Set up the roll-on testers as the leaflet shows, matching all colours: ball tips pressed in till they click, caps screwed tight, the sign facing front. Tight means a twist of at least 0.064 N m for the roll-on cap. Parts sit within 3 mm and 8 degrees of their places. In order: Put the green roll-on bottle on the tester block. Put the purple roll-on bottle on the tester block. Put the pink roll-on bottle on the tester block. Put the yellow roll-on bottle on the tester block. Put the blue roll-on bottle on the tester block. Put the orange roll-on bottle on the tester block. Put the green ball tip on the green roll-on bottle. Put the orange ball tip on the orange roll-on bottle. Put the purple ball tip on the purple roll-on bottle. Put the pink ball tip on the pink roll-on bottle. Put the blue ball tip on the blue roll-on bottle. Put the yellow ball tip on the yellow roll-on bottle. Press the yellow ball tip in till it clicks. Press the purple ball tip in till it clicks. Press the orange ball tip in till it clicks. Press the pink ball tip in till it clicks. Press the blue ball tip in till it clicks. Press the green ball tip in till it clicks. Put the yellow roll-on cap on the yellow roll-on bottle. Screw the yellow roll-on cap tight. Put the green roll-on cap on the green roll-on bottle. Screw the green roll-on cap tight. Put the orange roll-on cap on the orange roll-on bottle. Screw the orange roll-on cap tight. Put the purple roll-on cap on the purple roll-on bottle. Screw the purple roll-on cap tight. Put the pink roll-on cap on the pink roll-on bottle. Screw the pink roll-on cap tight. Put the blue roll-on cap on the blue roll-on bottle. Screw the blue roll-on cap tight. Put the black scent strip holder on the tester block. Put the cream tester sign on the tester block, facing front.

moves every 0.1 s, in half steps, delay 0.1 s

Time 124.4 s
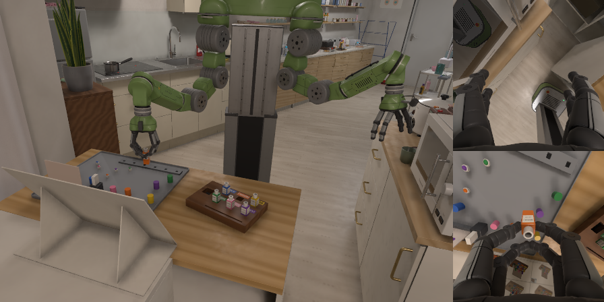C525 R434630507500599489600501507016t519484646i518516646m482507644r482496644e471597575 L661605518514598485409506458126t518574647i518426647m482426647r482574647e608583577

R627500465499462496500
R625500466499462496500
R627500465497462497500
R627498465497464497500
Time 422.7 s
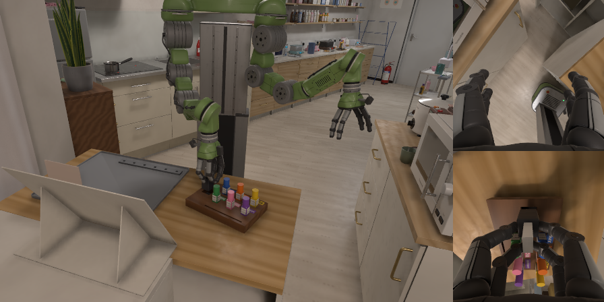C525 R494645492508599493556501583028t518478646i518522646m482507644r482497644e464597568 L623605519514598484409506459126t518574647i518426647m482426647r482574647e570584578

R499508501i498474489e503514495
R499514501501500499500i498474489e502510496
R500518503i498474489e500504500
R498522504i497474489e500504503
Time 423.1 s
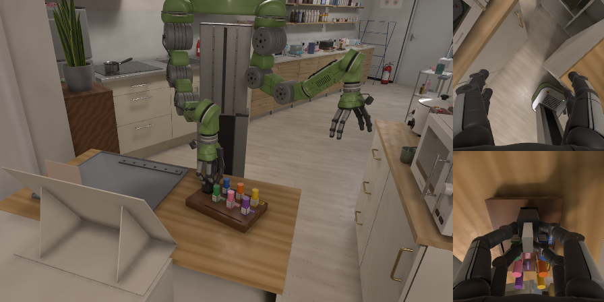C525 R494647492508599494556501583028t518478646i518522646m482507644r482497644e464599567 L623605519514598484409506459126t518574647i518426647m482426647r482574647e570585578

R497520503i497474489
R497520503i497474489
R499518501i497474489
R499512501i497474489
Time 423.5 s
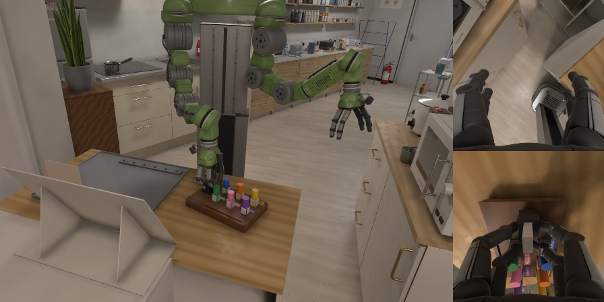C525 R494652492508599494556500583028t518478646i518522646m482507644r482497644e464600568 L623605520514598484409506459126t518574647i518426647m482426647r482574647e570585578

Ri497474489
Ri497474489
Ri497474489
Ri497474489
Rt500510497i498486496m500490495r500510495
Rt500499500i500499500m500499500r500501500
Ri500501500m500501500r500499500
Rt500499500i500501500m500501500r500499500
Rt500498500i500502500m500502500r500498500
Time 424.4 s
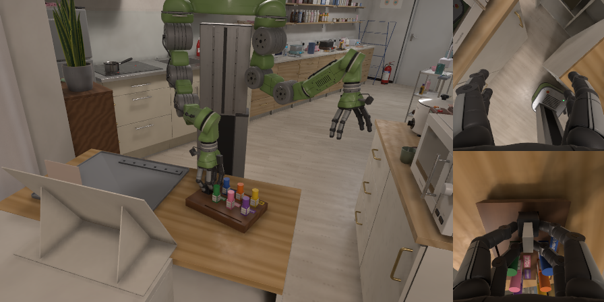C525 R494653492508599494556500583031t518476647i518524647m482509645r482495645e464600568 L623605520514598484409506459126t518574647i518426647m482426647r482574647e570585578

Rt500497500i500502500m500502500r500498500
Rt500491500i500509500m500514501r500486501
Rt500491500i500509500m500519501r500477502
Rt500495500i500506500m500517501r500479502
Rt500501500i500501500r500486501
